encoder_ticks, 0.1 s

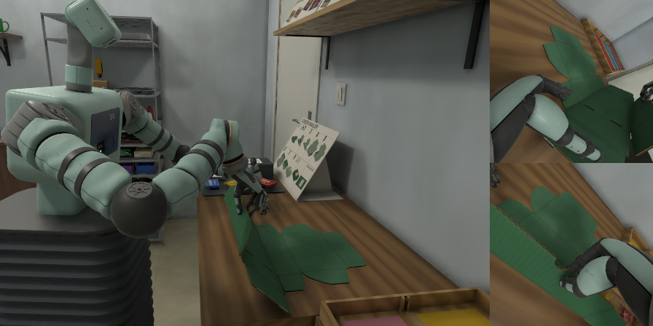R joints 64 46 -45 112 96 -120 102, 486 -122 936, -25 -2 -97, 96 8 -26, 0, tips 12 33 103, 16 42 105, 4 44 105. L joints 37 38 -28 70 142 -76 46, 514 127 863, -45 -89 0, -79 40 47, 81, tips 13 11 103, 18 -88 105, 3 -89 105. Torso joints 230. Camera 490 -896 1276, 0 96 -27, 100 1 2
2772,2569,1533,3320,3135,684,3205,0,12,33,103,16,42,105,4,44,105,2473,2483,1732,2846,3669,1189,2568,81,13,11,103,18,-88,105,3,-89,105,230

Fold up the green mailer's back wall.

2761,2574,1535,3340,3118,689,3211,0,16,52,95,16,29,99,4,38,102,2473,2483,1732,2847,3668,1189,2568,81,13,10,103,18,-90,104,3,-89,105,230
